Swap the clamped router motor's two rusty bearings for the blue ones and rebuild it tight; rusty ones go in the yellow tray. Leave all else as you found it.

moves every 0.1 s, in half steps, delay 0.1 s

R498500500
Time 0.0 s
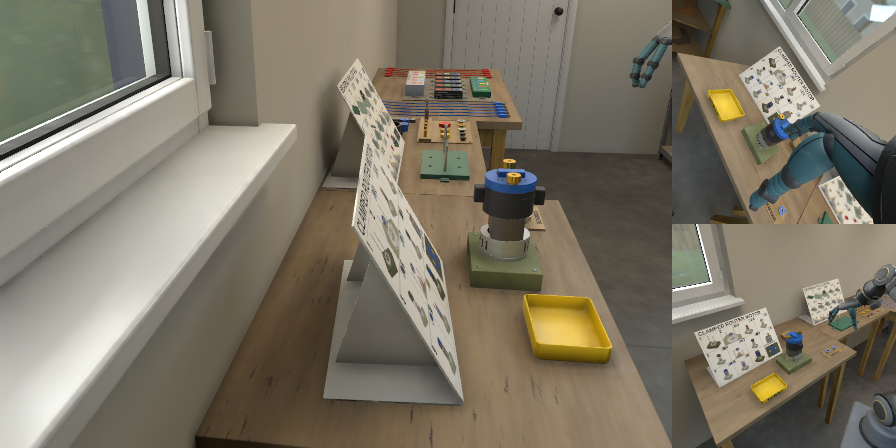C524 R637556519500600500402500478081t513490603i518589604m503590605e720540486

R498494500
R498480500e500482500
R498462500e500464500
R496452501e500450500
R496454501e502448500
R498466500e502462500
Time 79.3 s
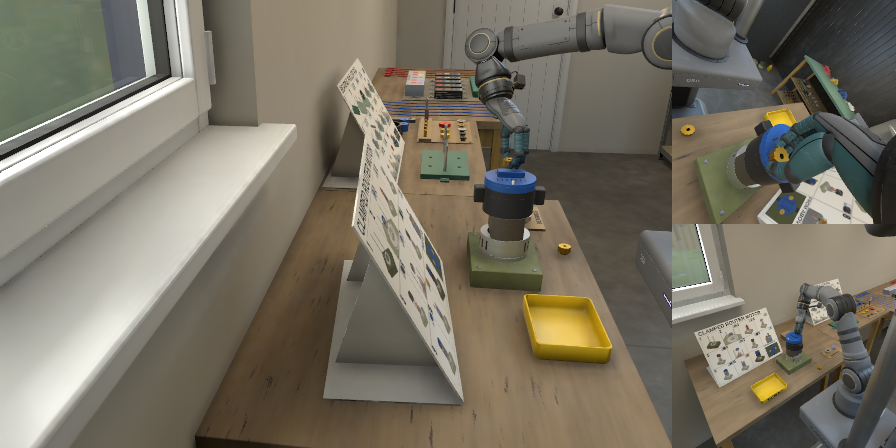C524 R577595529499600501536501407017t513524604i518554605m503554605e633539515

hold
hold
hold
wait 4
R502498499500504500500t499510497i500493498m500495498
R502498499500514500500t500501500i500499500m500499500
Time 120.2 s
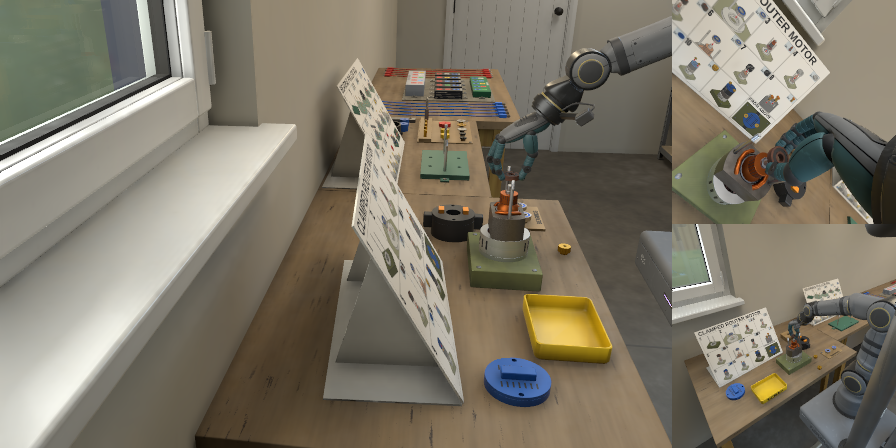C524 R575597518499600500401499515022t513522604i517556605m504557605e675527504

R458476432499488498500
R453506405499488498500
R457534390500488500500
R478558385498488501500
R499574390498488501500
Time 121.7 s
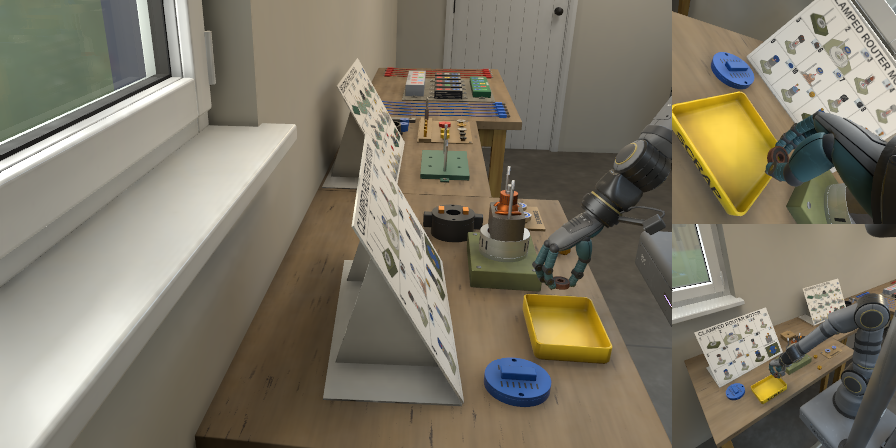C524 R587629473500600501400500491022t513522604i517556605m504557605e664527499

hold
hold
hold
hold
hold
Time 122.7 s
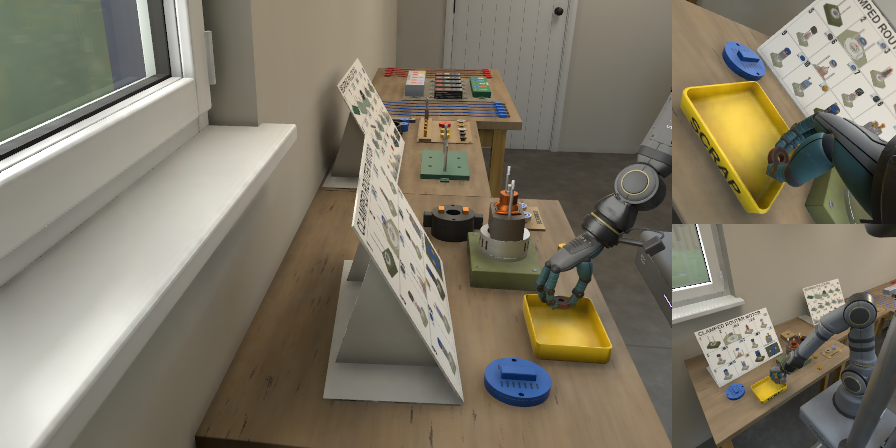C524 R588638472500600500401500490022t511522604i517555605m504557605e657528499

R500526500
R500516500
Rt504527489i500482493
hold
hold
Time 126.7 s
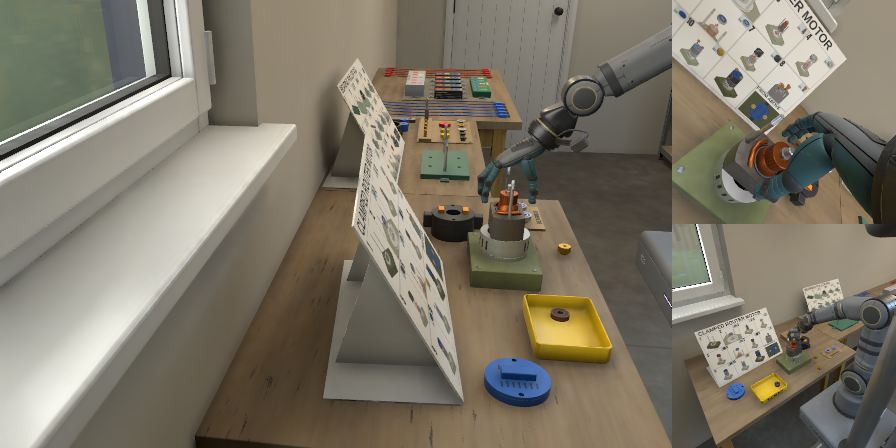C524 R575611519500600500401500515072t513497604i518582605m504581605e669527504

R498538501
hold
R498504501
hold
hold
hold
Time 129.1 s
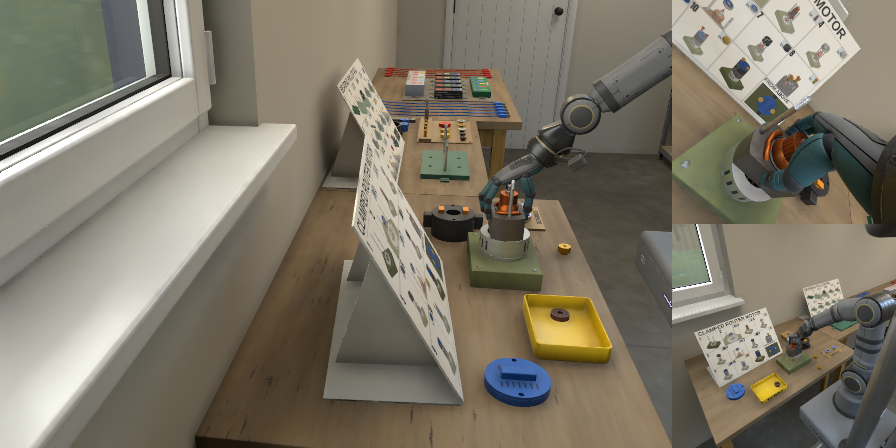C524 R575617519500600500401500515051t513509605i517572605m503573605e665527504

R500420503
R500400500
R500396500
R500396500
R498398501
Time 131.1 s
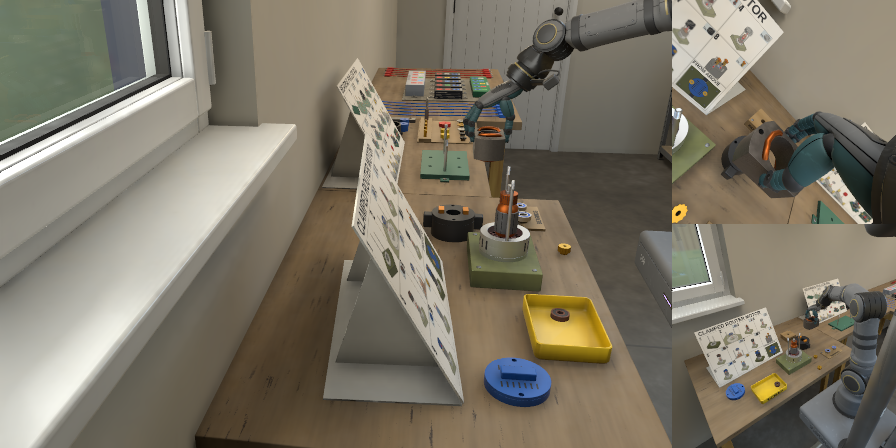C524 R574593560500600500401500515051t513508605i517572605m503572605e657528509

R498592596
R500598584
R499604573
R498600556
R499592540
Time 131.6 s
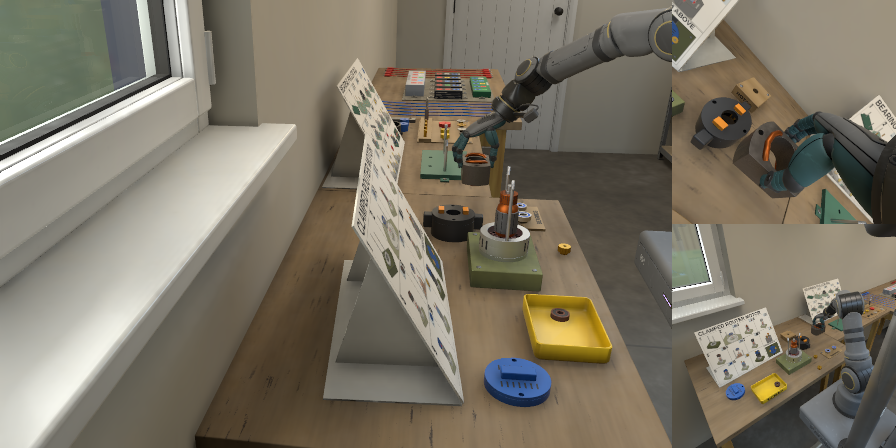C524 R573615581500600500401500515051t512508605i517572605m503573605e639537520

R501576522
R501560509
R500542500
R500528497
R500514497
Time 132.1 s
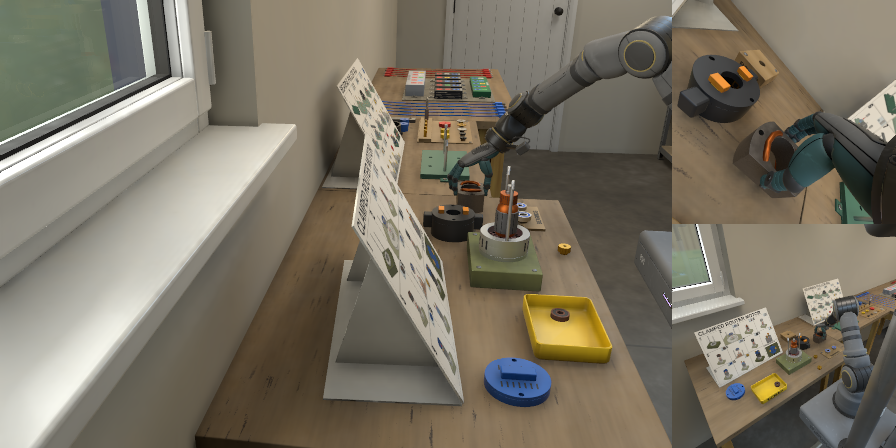C524 R573633587500600500401500515051t512508605i517572605m503573605e633544528

hold
hold
hold
R499502498t501524496i500484499m501491499
R499500498t501500500i500499500m500499500
Rt500499500i500501500m500501500
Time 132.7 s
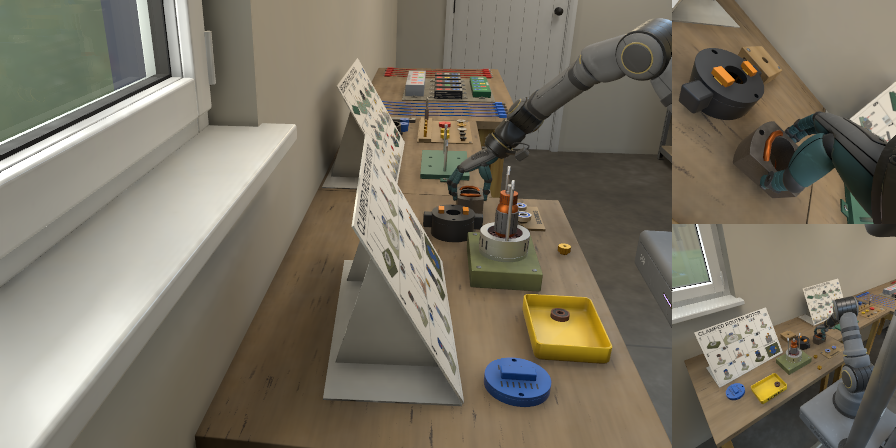C524 R573635587500600500401500516052t512508605i517573605m503573605e633545529

R502494499t500499500i500501500m500501500
R502478499t500499500i500502500m500502500
R502460499t500498500i500502500m500502500
R500448500t501492499i500508500m500508500
R501446502t501489500i500512500m500512500
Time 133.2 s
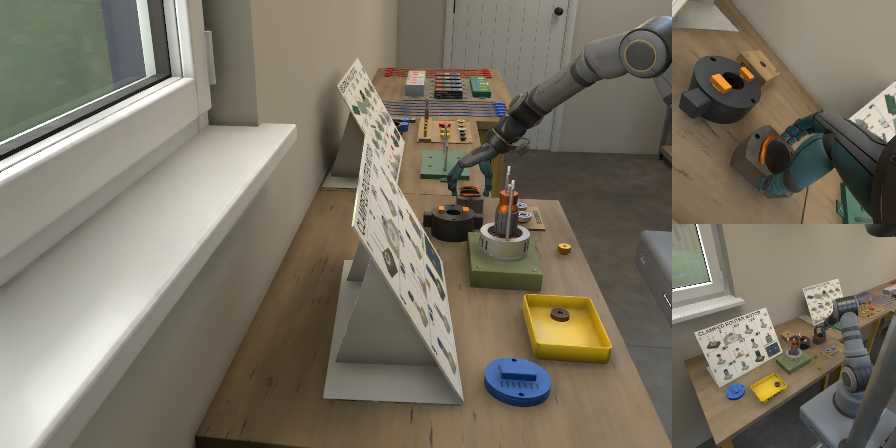C524 R573631586500600500401500515060t512504604i517576605m503576605e633544528

R500462500t501492500i501508500m500508500
Rt501498500i501501500m500502500
Ri500497501m500498500
Ri500496500m500496500
hold
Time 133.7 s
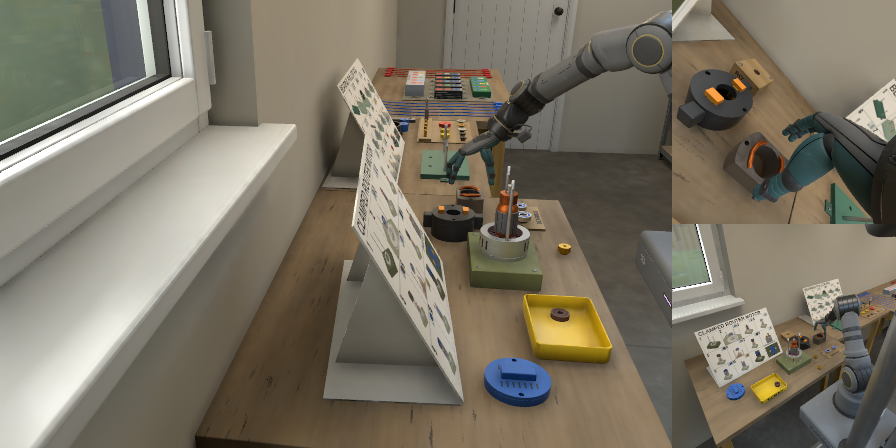C524 R573625586500600500401500515075t513496604i518584606m503584606e635542526

R500496500t500503500
R499482498t500509500i500495500m500494500
R500462490t500513500i500490500m500489500
R501444467t500506500i500488500m500489500
R502436439t500505500i500496500m500495500
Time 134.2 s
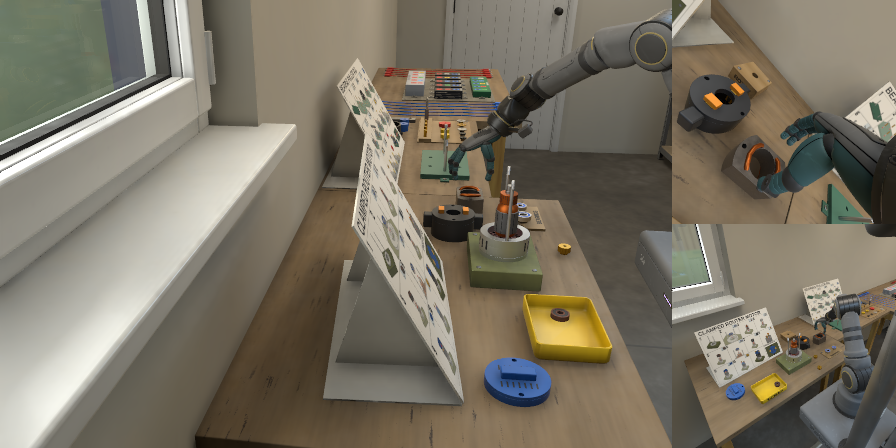C524 R573621585500600500401500515055t513506604i518574606m503574606e636541525

R502438412i500496500m500496500
R501444393t500507500i500497500
R501454383t500501500i500499500
R503460379t500506499i500496499m500497499
R505466378t500499500i500500499m500500499
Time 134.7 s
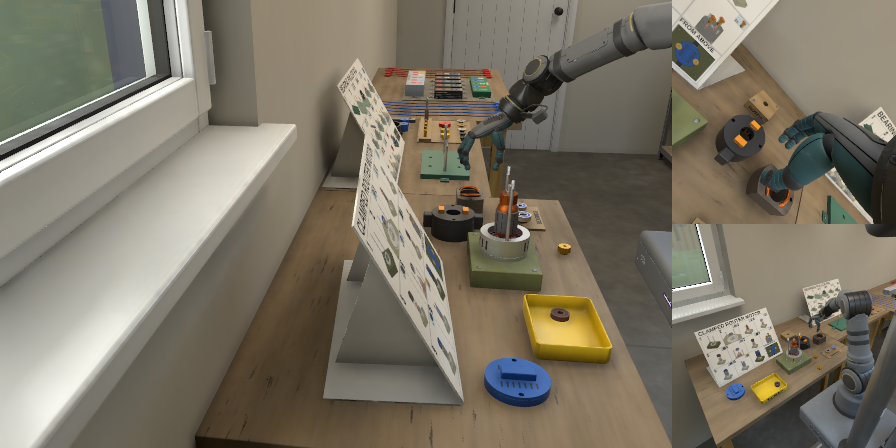C524 R573609565500600501401500516045t513511604i518569605m503569606e648531513

R504472376i500501500
R502476374m500501500
R502482374
R502486374
R503492379
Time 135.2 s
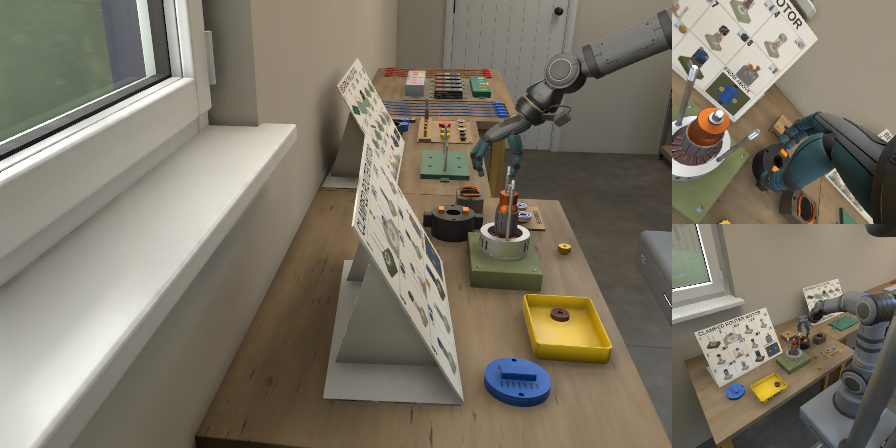C524 R574604540500600501401500515046t513511604i518569605m503569605e665527506

R502502397
R502512422
R500526453
R499530478
R500524493
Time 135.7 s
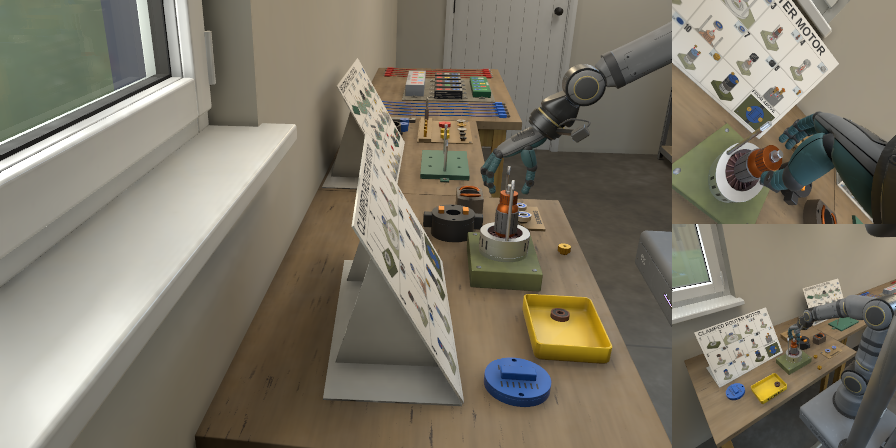C524 R575606519500600501401500515046t513511605i518569605m503569605e672527504

R500512500
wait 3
R498500501
hold
hold
Rt500505500i500495500m500495500
hold
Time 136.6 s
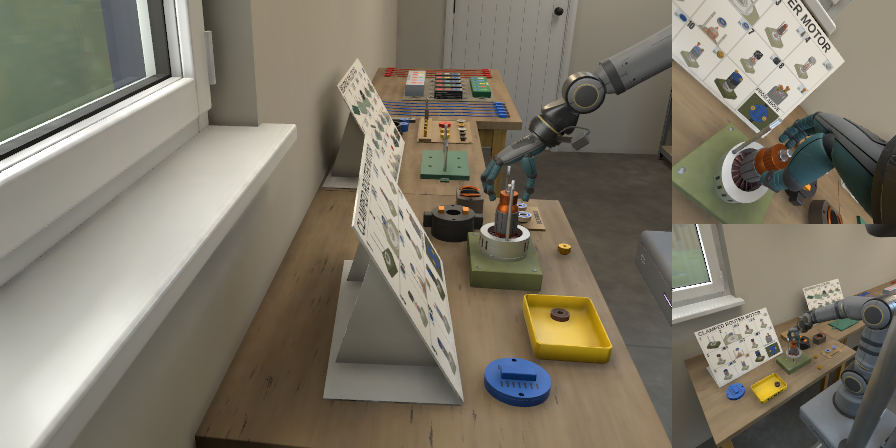C524 R575608518500600500401500515046t513511605i518569605m503569605e670527504

Rt500505500i500495500m500495500
Rt500504500i500495500m500496500
Rt500504500i500495500m500496500
Rt500504500i500495500m500496500
Rt499504500i500495500m500496500
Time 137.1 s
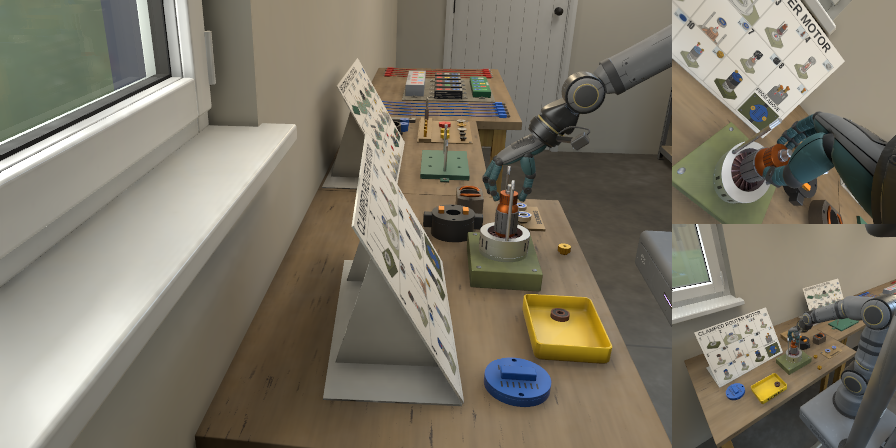C524 R575608518500600500401500515032t513517605i518561605m503561605e670527504

Rt499502500i500495500m500496500
Rt500499500i501500500m500496500
Rt501510497i500494498m500498499
Rt502521494i499488496m500496498
Rt502528490i499483494m501493497
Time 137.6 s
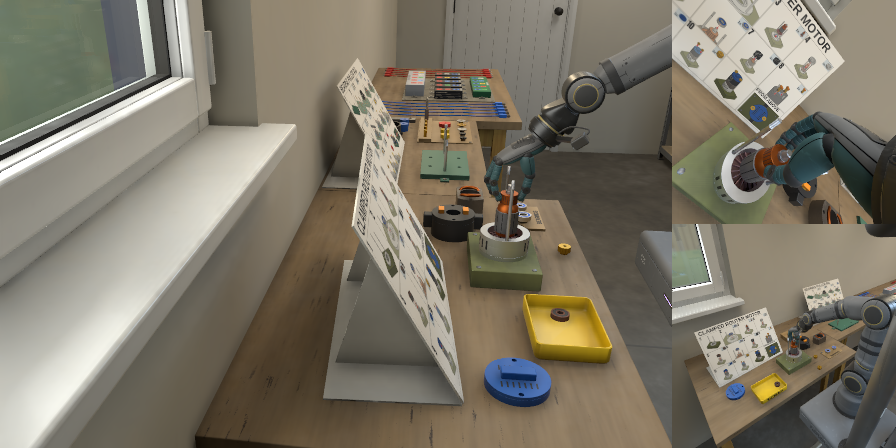C524 R575608518500600500401500515026t513519604i518557605m503558605e670527504

R498490501t502526491m501492497
R500476503i499483494
R498460501
R498446501m500491497
R498430501
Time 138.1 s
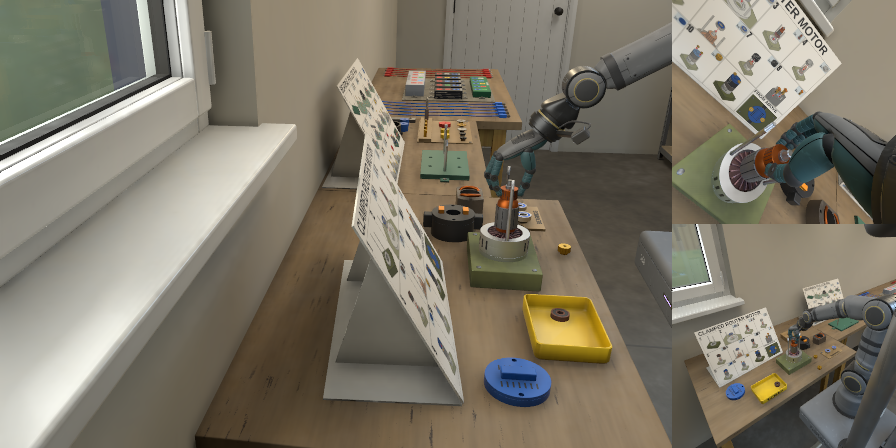C524 R575605518500600500401500516024t513521604i517557605m504558605e672527504

R498418501
R500398500
R500380500
R501364502
R501358502
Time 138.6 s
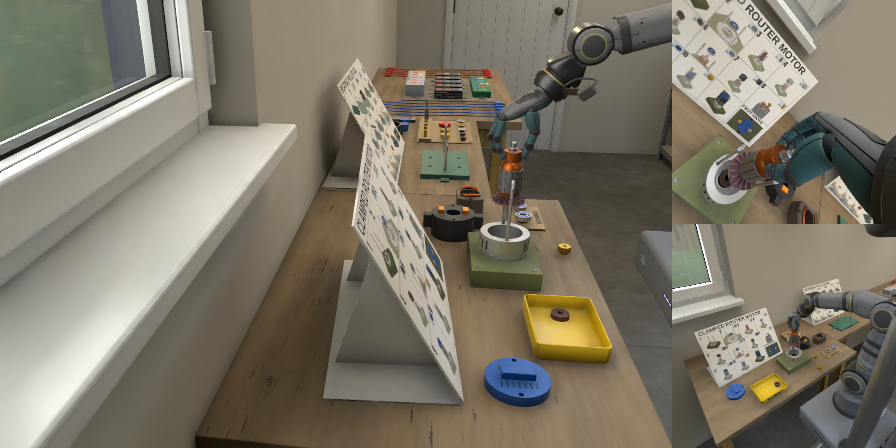C524 R575585518500600500401500516024t513521604i517557605m503558605e677527504

R500368503
R496390505500502500500
R483422515500506500500
R464454529500508500500
R441488548500510500500
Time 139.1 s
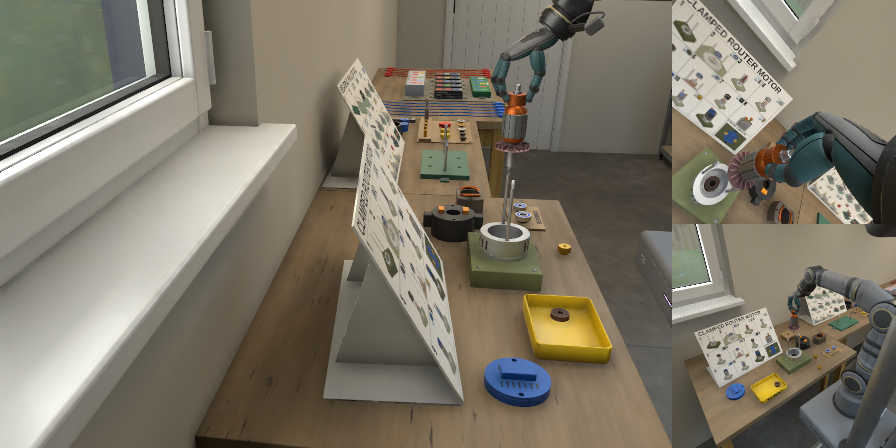C524 R574562519500600500401500517024t513521604i517557605m503558605e677527503

R420520566500510500500
R408542577500510500500
R405556580498510501500
R407564580500508503500
R409568579501508502500
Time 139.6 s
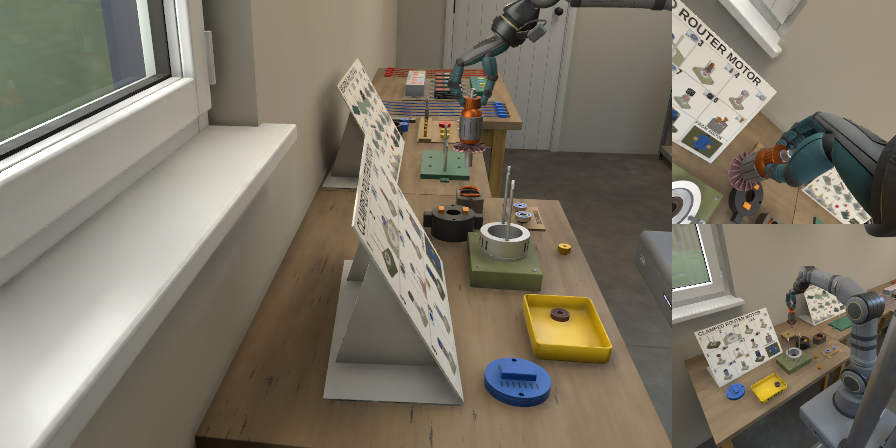C524 R556568534501600499403501525024t513521604i517557605m503558605e658528505

R411572578501508502500
R413576574501508502500
R416580571501508502500
R417582570501510502500
R426584564501510502500
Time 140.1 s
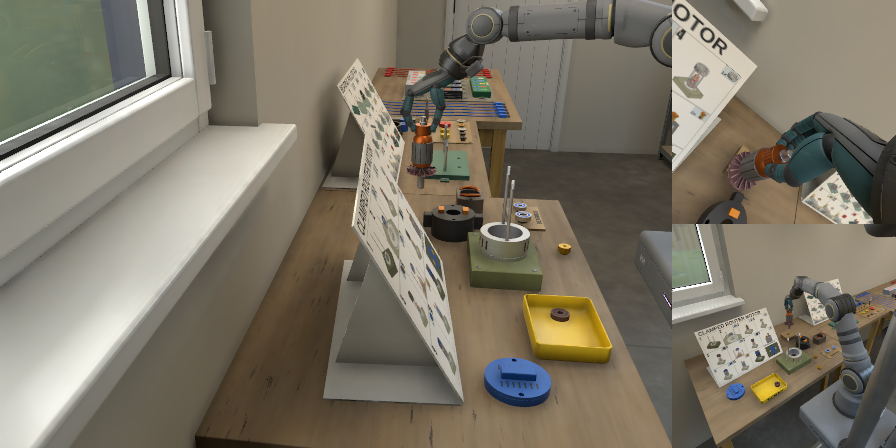C524 R537585550501600500405501530024t513521604i517557605m503558605e636537512

R436586554500510503500
R454576539500510503500
R475560520
R490538507
hold
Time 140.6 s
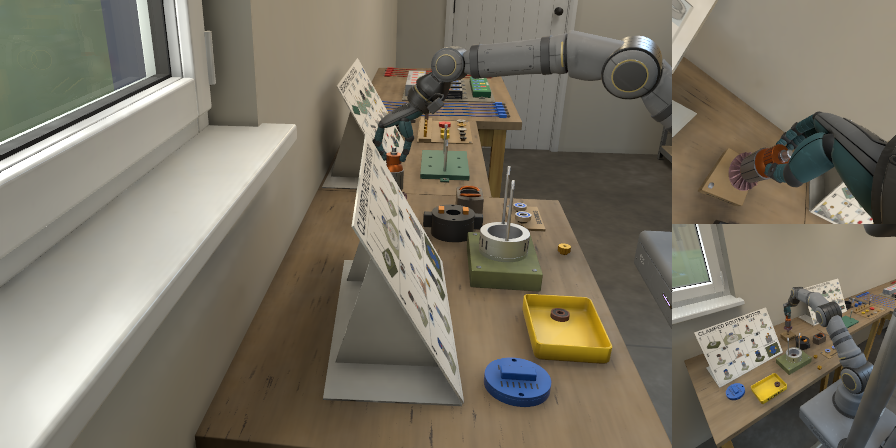C524 R525601559500600500407501536024t513521604i517557605m503558605e621551518

R502502499
hold
hold
hold
hold
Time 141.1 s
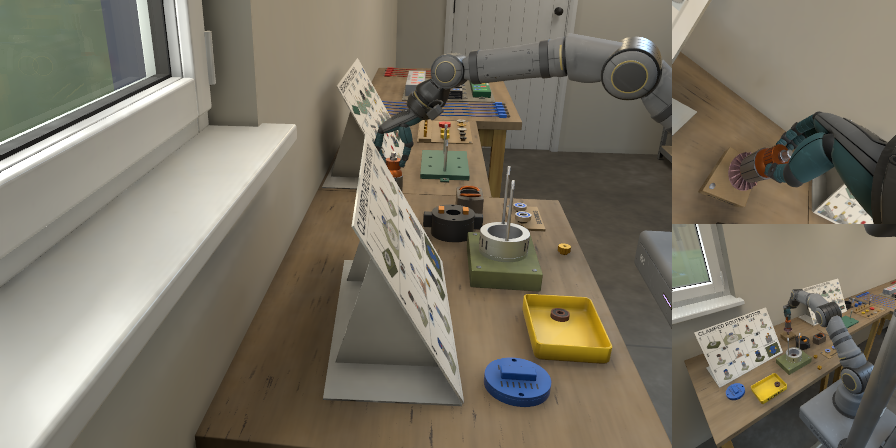C524 R525604559500600500407500537024t513521604i517557605m503558605e621551518

hold
hold
hold
R503492500
hold
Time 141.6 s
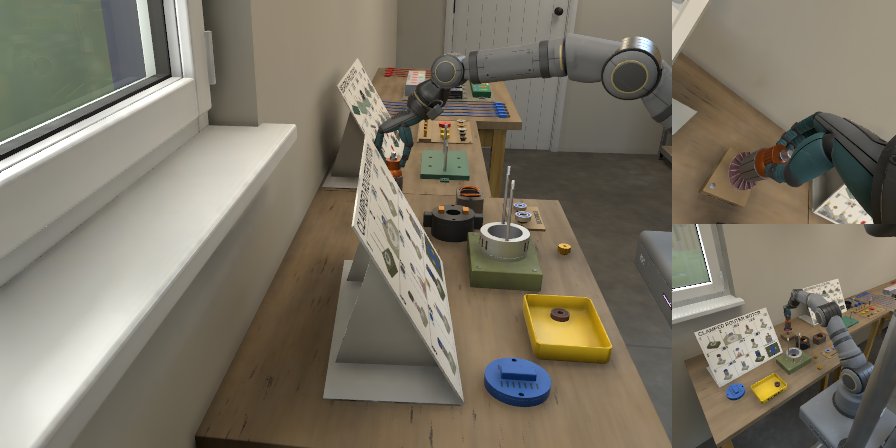C524 R525604559500600500407500537024t513521604i517557605m503558605e621551518

hold
R503494500
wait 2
R504494499
hold
R506496498t501525491i500483495
hold
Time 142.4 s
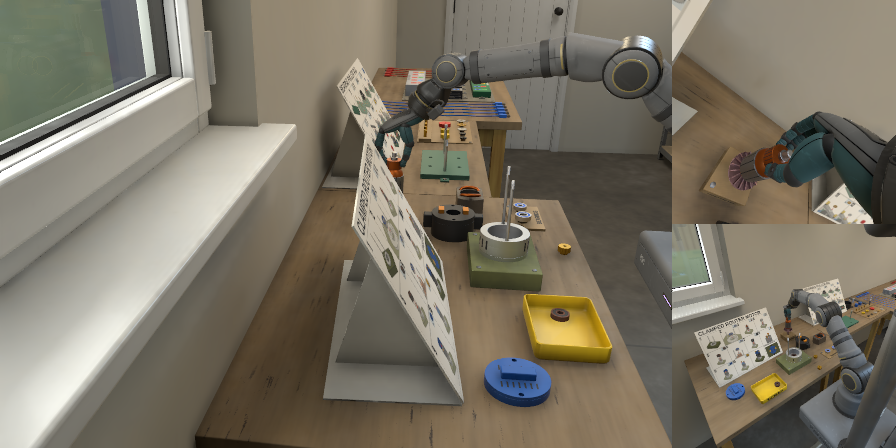C524 R526604559500600500407500537024t513521604i517557605m503558605e621551518

R504500499502500499500
R503502500
R503506500
R502506499
hold
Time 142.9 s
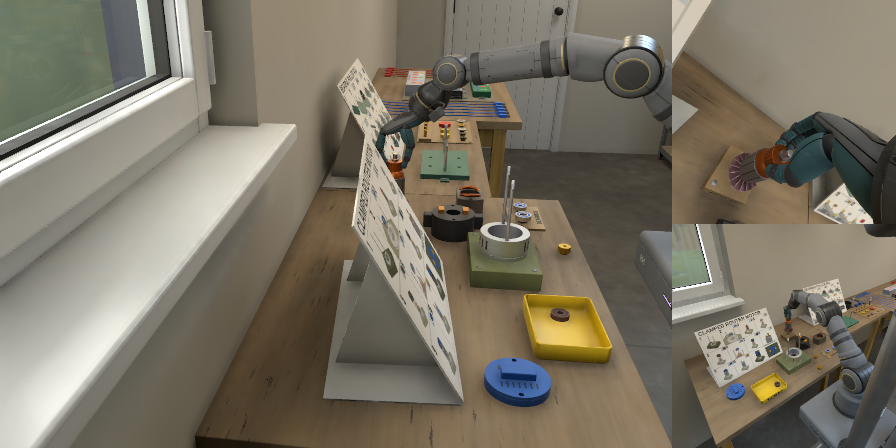C524 R526605559500600500407500537024t512521604i518557605m503558605e622550518

hold
hold
R501500502
R501494502
R501490502
R501486502
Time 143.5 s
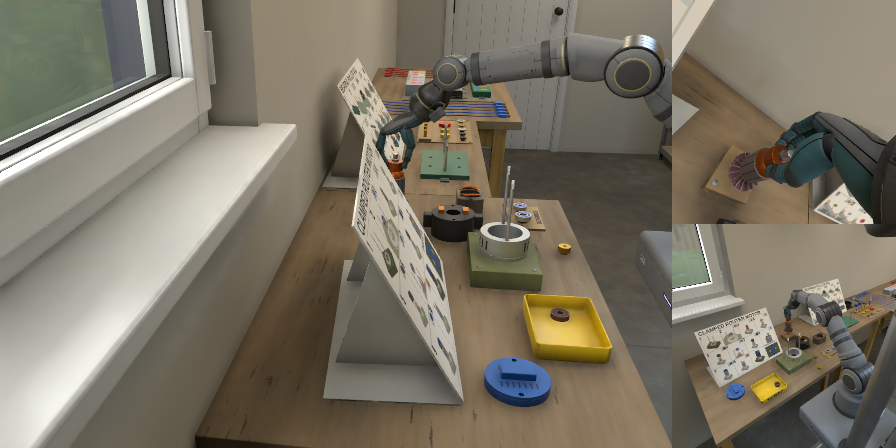C524 R526605559500600500407500537024t512521604i518557605m503558605e622550518

R501484502t504525491m500490496
hold
hold
hold
R502494499
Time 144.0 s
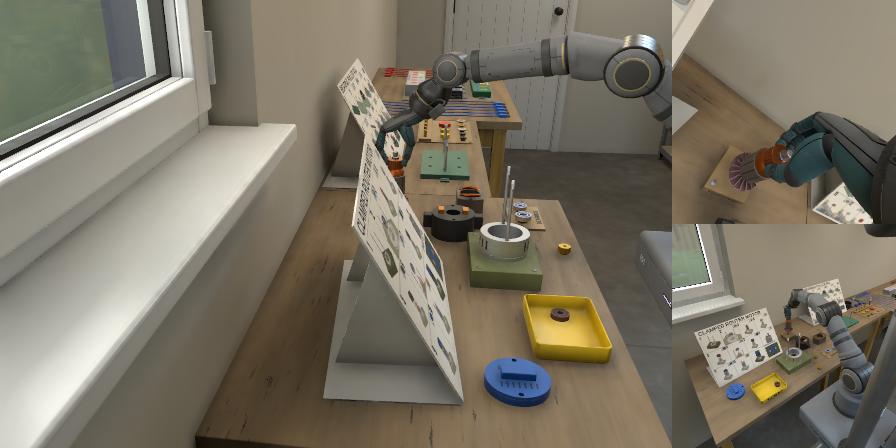C524 R526604559501600500407500537024t513521604i518557605m503558605e622550518

hold
hold
hold
R500496500
hold
R500498500
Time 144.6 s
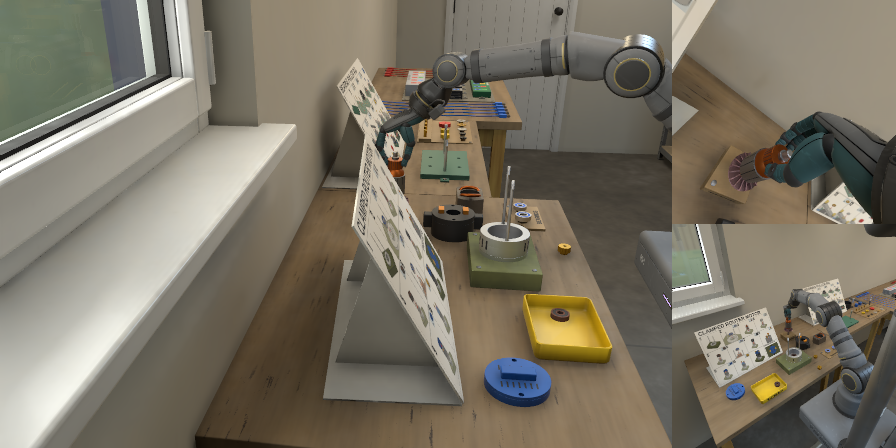C524 R526604559500600500407500537024t513521604i518557605m503558605e622550518

R500498500
R500500500498500501500
R500502500
R502504499
R502506499
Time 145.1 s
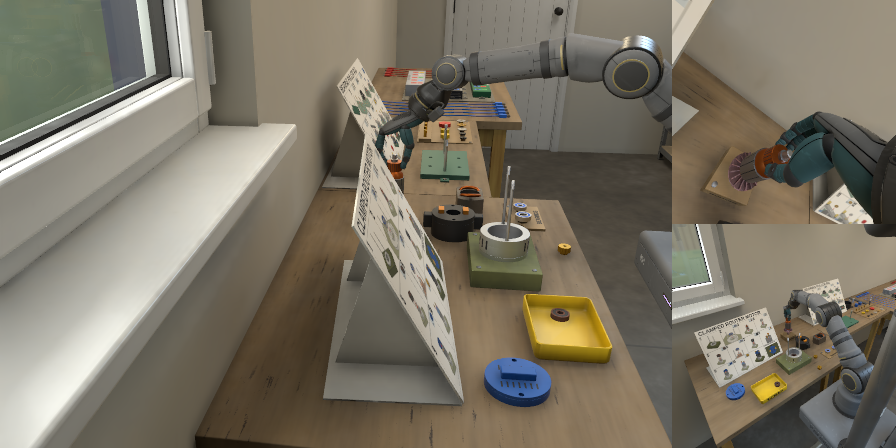C524 R526605559500600500407500537024t513521604i518557605m503557605e621551518

hold
hold
hold
hold
R503508500e496502491
R503522500e494504492
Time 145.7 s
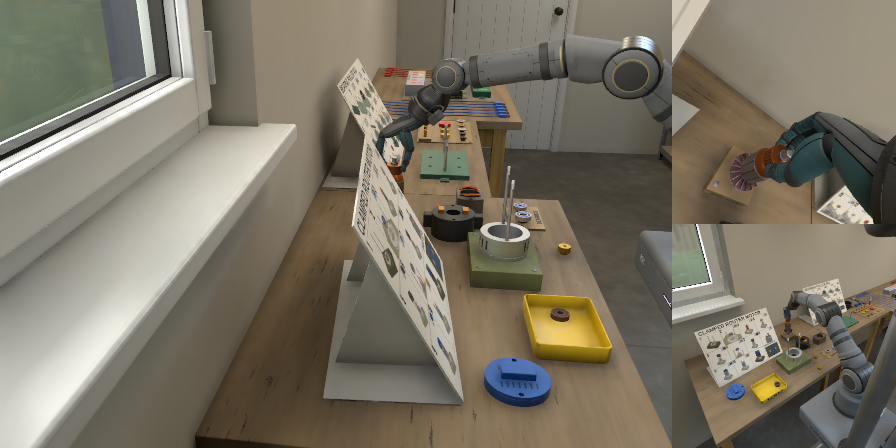C524 R526607559500600500407500537024t513521604i518557605m503557605e621551518

R503530500e494506495
R502526499e496504501
R503514500
R503504500
hold
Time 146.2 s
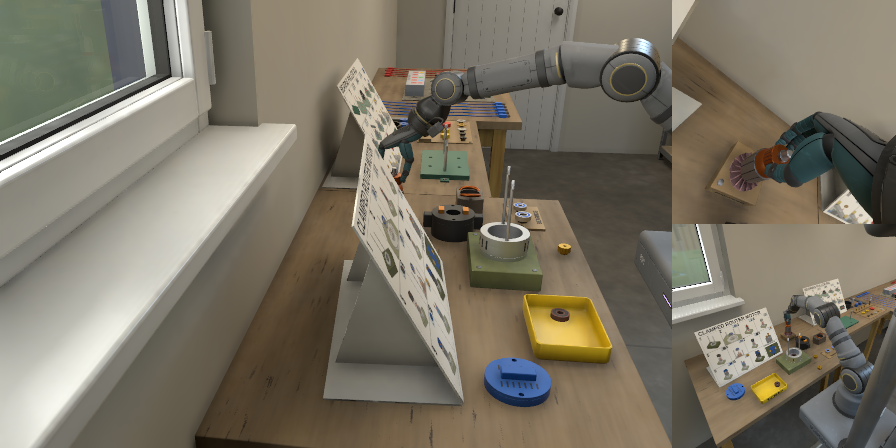C524 R526613559500600500407500537024t513521604i518557605m503557605e620552517

hold
R500500500t501520494i499487496m501493497
R500498500t500507499i500496499m500498499
Rt500499500i500501500m500501500
R502494499t500499500i500501500m500501500
R502490499t500499500i500502500m500502500
R503482500t500498500i500502500m500502500
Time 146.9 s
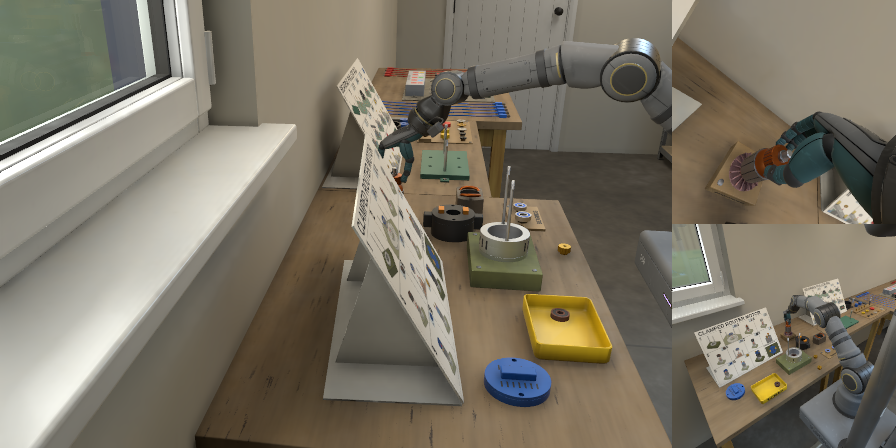C524 R526612559500600500407500537028t513519605i518559606m503559605e620552517

R504472499500502500500t500494500i500505500m500505500
R508462494500504500500t500490500i500511500m500512500
R515454487500506500500t500486500i500514500m501515500
R526450481500506500500t500484500i500516500m501517500
R536452474500506500500t500483499i500516499m501517500
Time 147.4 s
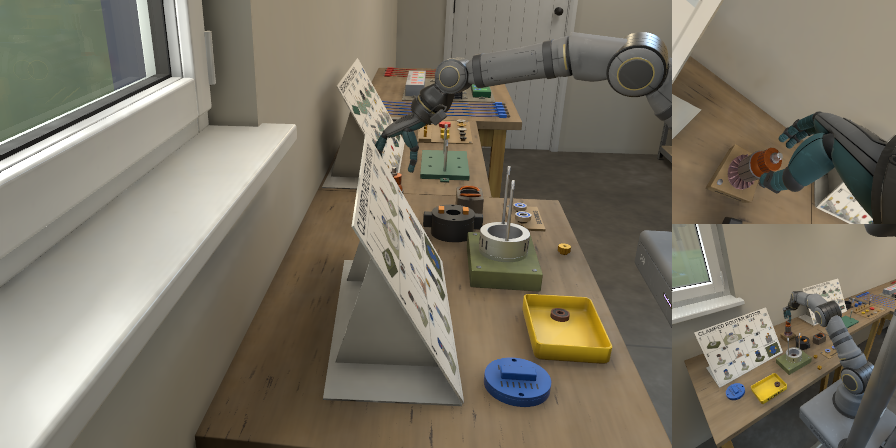C524 R528605557500600500408500539054t513507605i518573606m503574605e622549516

R542454467500506500500t500483497i500516497m500517498
R547460463500506500500t500483494i500516494m500516494
R551466461500506500500m500510496
R552472459499506498500t500494497
R553476457m500501500
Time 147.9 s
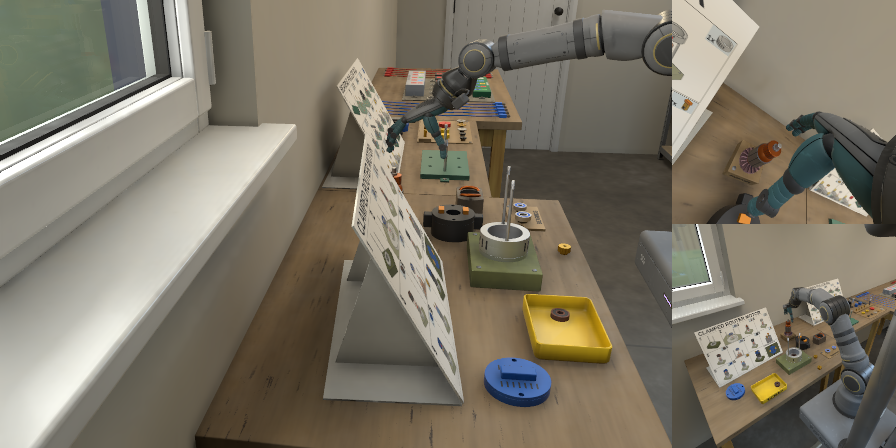C524 R537596550499600500410499543081t513483600i518595600m503597601e631539509

R554480456500504497500
R556484454502504499500
R556488454500506500500
R557490456
R557494456499506498500
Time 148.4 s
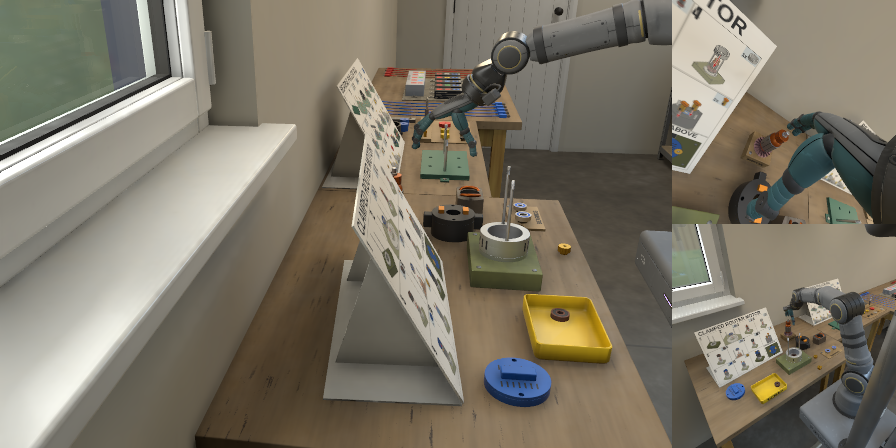C524 R549593540499600500411499546081t513482599i518597600m503597601e645532504

R557498456
R554502456499506498500
R554508456
R554512456500506500500
R554518456
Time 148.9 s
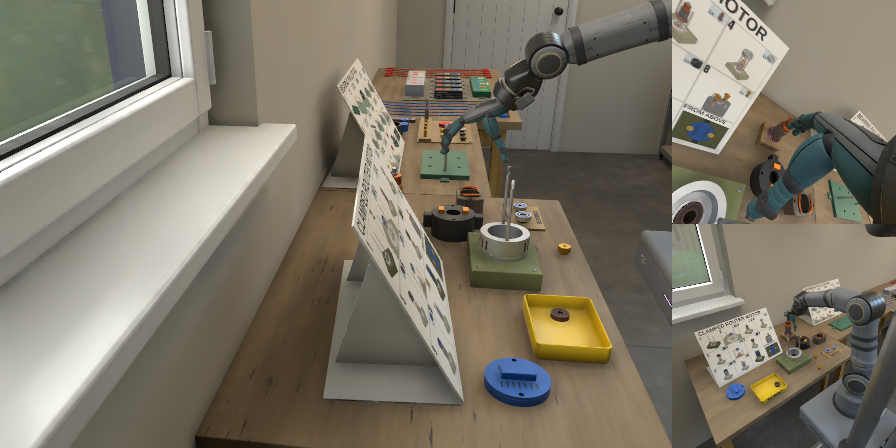C524 R561593530499600500413500549081t513482599i518597600m503597601e659528504

R551524458500506500500
R548530460499506498500
R541538468499506498500
R534544472499506498500
R525550480499506498500
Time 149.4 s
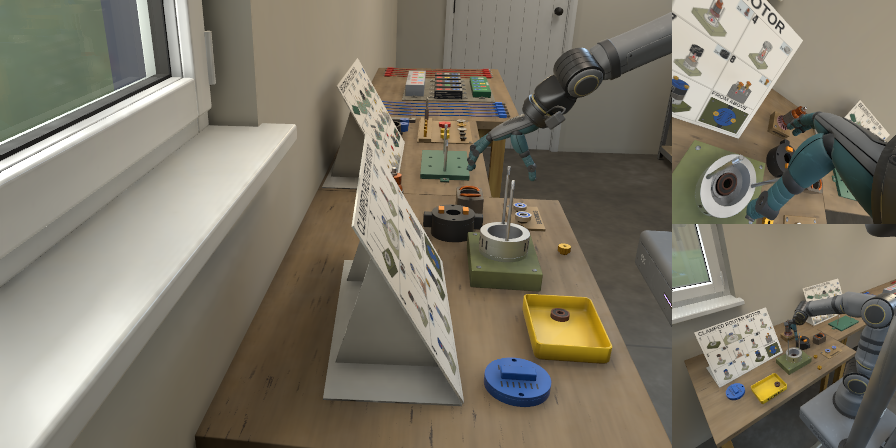C524 R572599521499600500415499553081t513482599i518597600m503597601e669527506

R517554485
R510560493500504500500
R505566496
R500570500500502500500
R498570501
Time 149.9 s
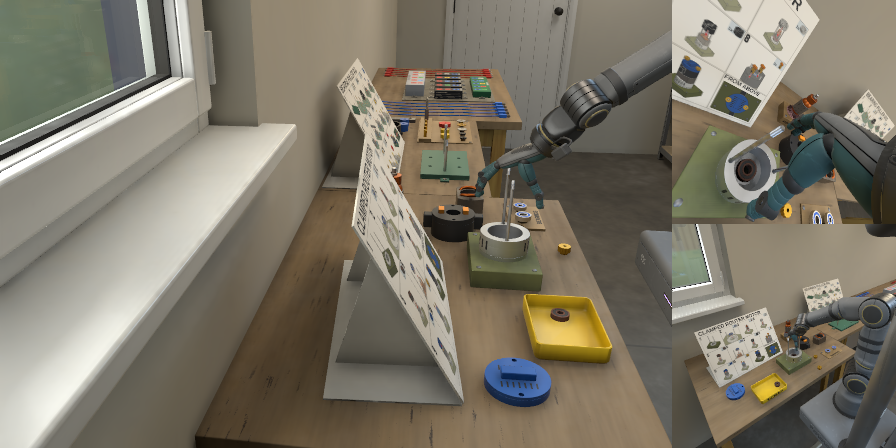C524 R575612518499600500417500556081t513482599i518597600m503597601e668527505

R498560501
R500552500
R501542502
R501536502
R500530503
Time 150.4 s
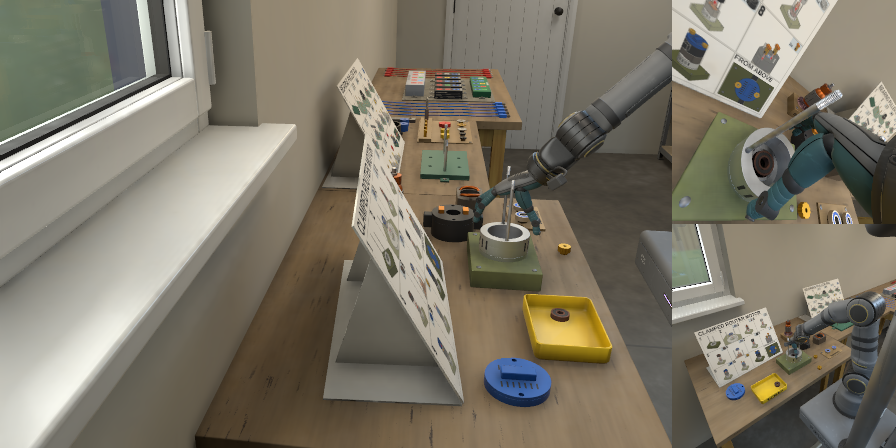C524 R575623518500600500417500556081t513482599i518597600m503597601e660527502

R498524501
hold
R500506500
hold
hold
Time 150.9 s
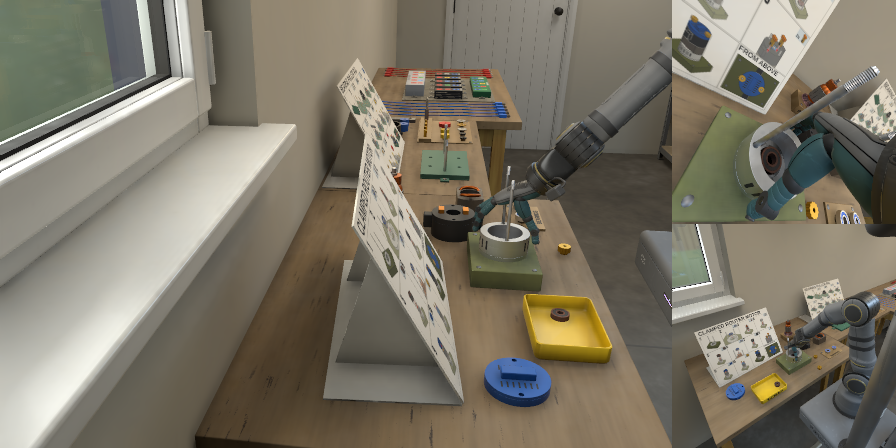C524 R575628518500600500417500556081t513482599i518597600m503597601e656528502

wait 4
R498500501
R497502502
hold
R497500502
hold
hold
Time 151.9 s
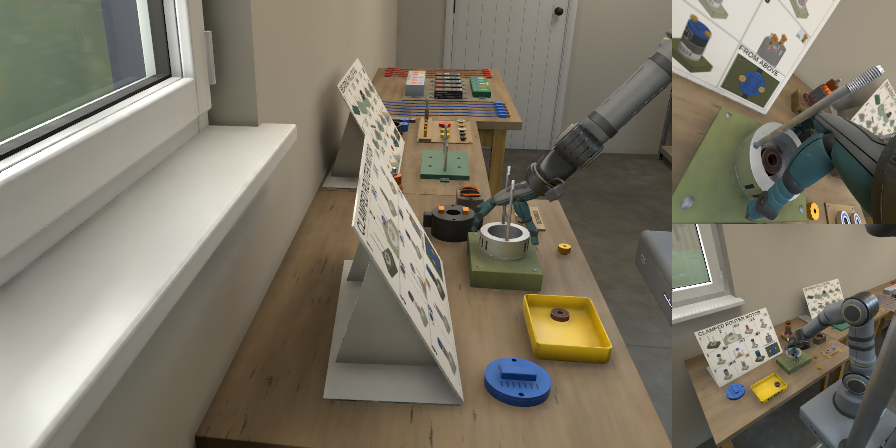C524 R575628518500600500417500556081t513482599i518597600m503597601e656528502

R500500503
Rt496498499i500494503m500492504
Rt497505503i500486505m500486503
Rt499514505i500486504m500486502
Rt501511504i500487503m500487501
Rt502515503i500493502m500495501
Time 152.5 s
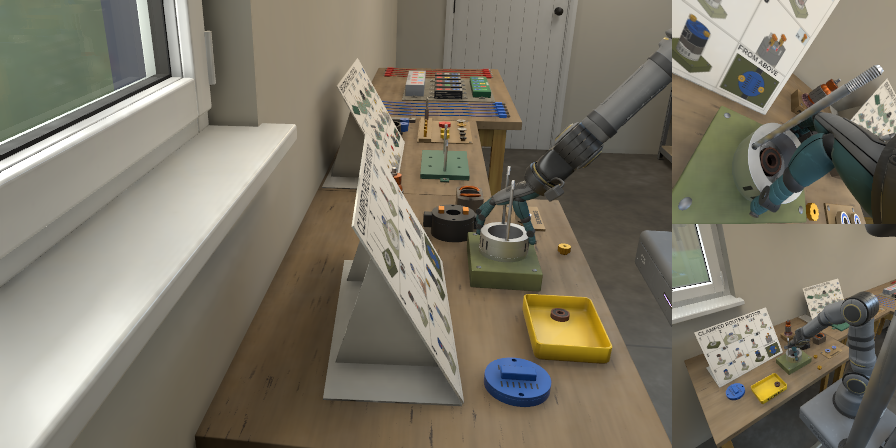C524 R575628519500600500417500556081t510487602i518586604m503586604e656528502

Rt501518503i499485502m500488501
Rt502524503m500487501
Rt503529502
Rt504529502
hold
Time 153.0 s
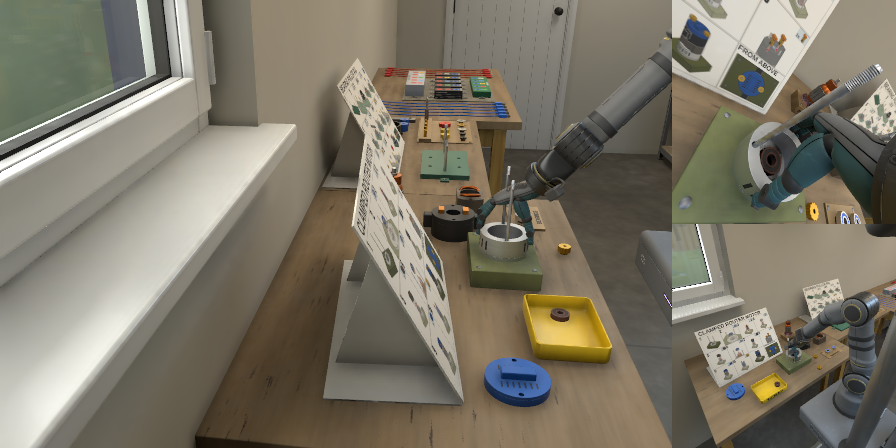C524 R575628519499600500417500556081t511491603i518587604m503587605e656528502

Ri499486502
hold
hold
hold
R496494501
R494484502
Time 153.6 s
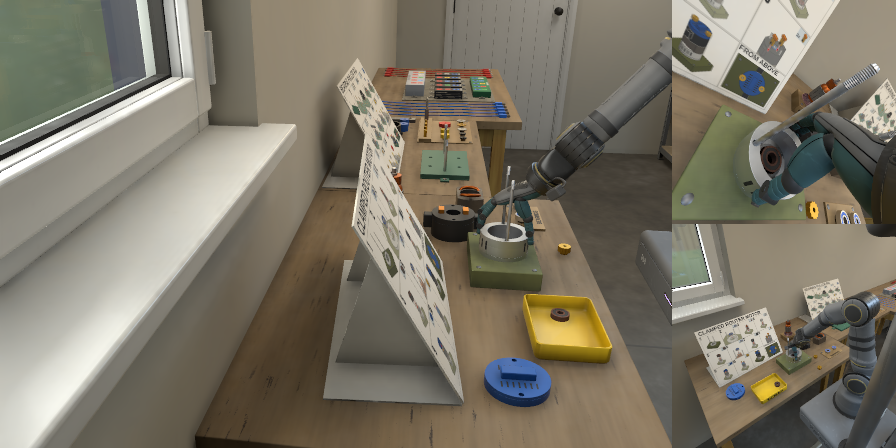C524 R575628518500600500417500556081t512493604i518589603m503588605e656528502

R494468502
R494448502
R496432501
R496422501
R494416502
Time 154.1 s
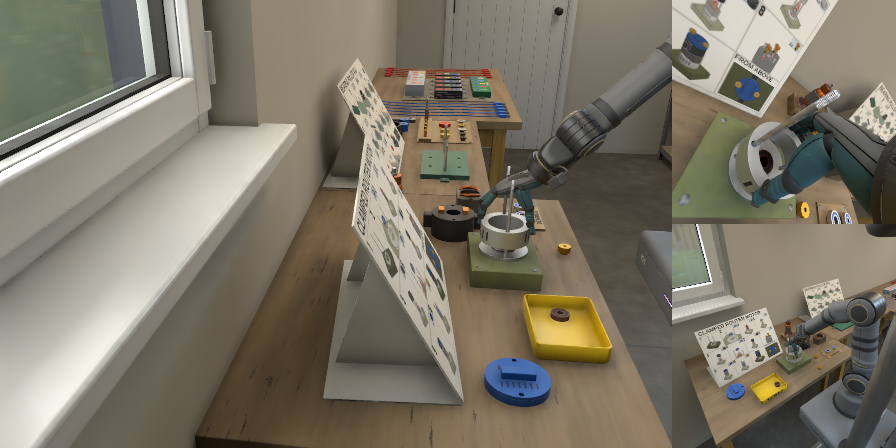C524 R575621518500600500417500556081t512492603i519589603m503588605e661527503

R494414502
R494412502
R494412502
R496412501
R497416502
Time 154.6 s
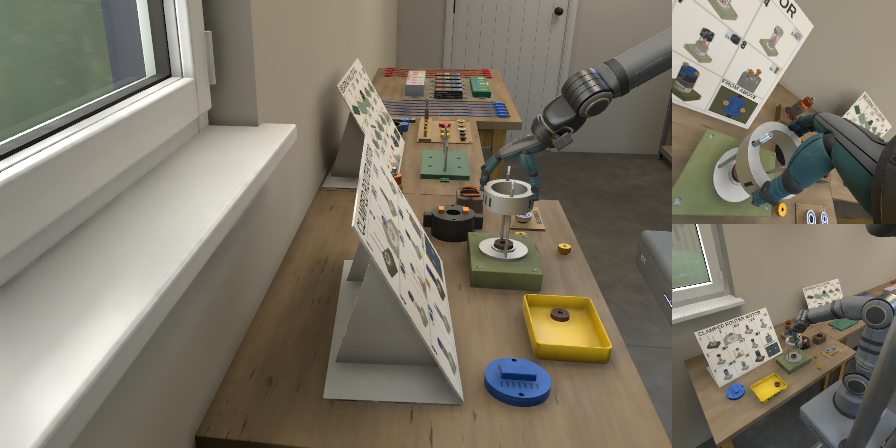C524 R575604518500600500417500556081t511493603i519588603m503588605e671527505

R497422502
R496432501
R494452502
hold
hold
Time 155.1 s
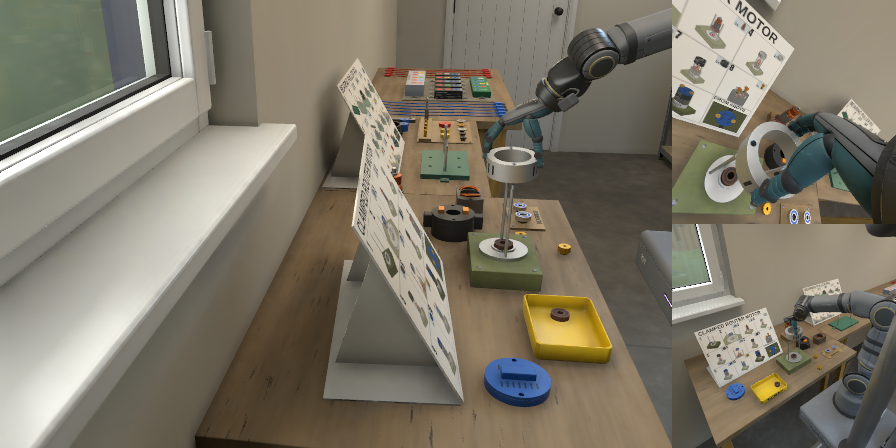C524 R575590518500600500417500556081t513493604i519589603m503588605e675527507

hold
R501498502
R501498504
R493494515
R483490535500498500500
